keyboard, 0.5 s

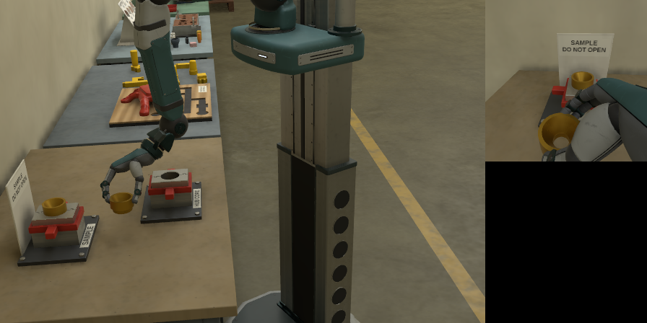R -339 701 1356, -9 75 -66, -99 0 14, 53, tips 14 13 125, 21 80 125, 4 81 125. Base. Camera 831, -2 41 91, 100 4 0

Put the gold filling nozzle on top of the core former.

> d52 r22 w109 e9 x15
